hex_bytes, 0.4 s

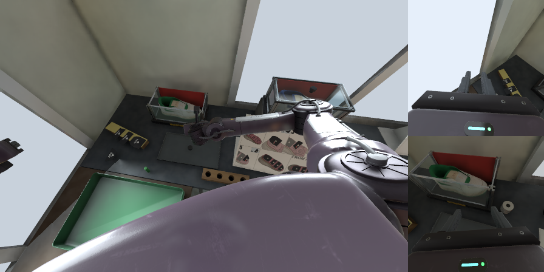R -46 600 448, -13 65 75, 99 0 17, 70. L -608 401 203, -53 58 62, 76 0 65, 24. Base. Camera 1626, 0 85 53, 100 0 0

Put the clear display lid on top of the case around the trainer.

3FB68F79793C80F6E45C2801802805800800800C76800800800
